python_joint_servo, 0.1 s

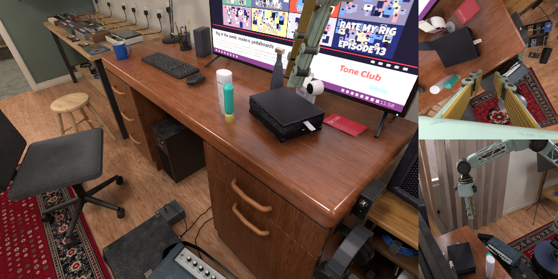R joints 19 53 60 8 73 21, 953 -262 274, -6 17 -98, -68 -73 -8, 37. Torso joints 156. Base. Camera 476 -579 517, 45 65 -61, 78 -62 -9
arm.servo_j([0.326, 0.922, 1.054, 0.146, 1.279, 0.372])
arm.gripper.move(0.037)
torso.move(0.156)
base.move(0.000, 0.000, 0.000)

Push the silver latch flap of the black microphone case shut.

arm.servo_j([0.334, 0.971, 0.977, 0.190, 1.306, 0.501])
arm.gripper.move(0.015)
